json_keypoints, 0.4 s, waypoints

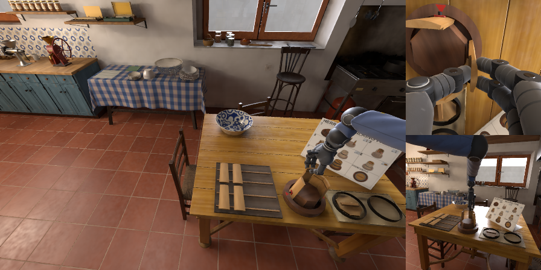R 869 -333 992, 8 2 -100, 96 26 9, 2, tips 0 -13 176, 15 12 178, -15 12 178. Base. Camera 138 22 1738, 70 27 -66, 35 -94 -1
{"arm": {"points": [859.1, -336.2, 1111.9, 858.2, -336.2, 991.4, 879.7, -330.5, 993.3], "thumb": [0.0, -12.6, 176.0], "index": [15.2, 12.0, 178.0], "middle": [-15.2, 12.4, 178.0]}, "base": [0.0, 0.0, 0.000]}

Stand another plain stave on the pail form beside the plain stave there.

{"arm": {"points": [853.9, -337.7, 1101.1, 854.0, -337.3, 980.6, 873.3, -332.2, 982.3], "thumb": [0.0, 5.0, 167.4], "index": [15.2, -3.8, 171.3], "middle": [-15.2, -3.1, 171.4]}}
